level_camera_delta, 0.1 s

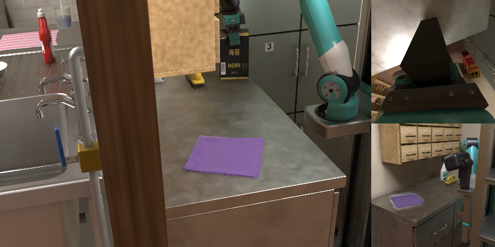R 158 525 1704, 12 99 0, 4 0 100, 52. Camera 690, -2 46 89, 100 5 0

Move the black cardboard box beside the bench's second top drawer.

R500505500500500500490
